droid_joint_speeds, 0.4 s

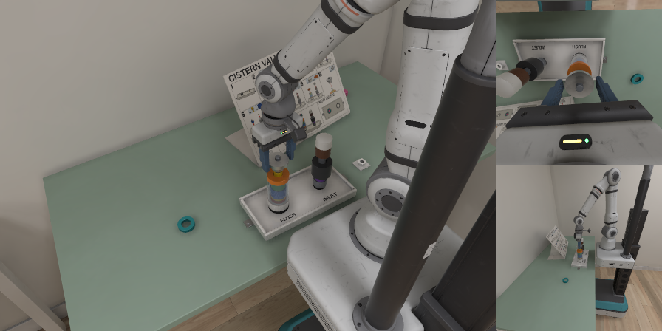R joints -24 0 143 0 37 -160, 326 119 994, 0 0 -100, -8 100 0, 63. Torso joints 520. Base. Camera -236 453 1627, 65 -29 -70, -47 -88 -7

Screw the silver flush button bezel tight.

[0.00, -0.01, 0.00, 0.00, 0.01, -0.02, 0.80, 0.000, 0.000, 0.000, 0.000]
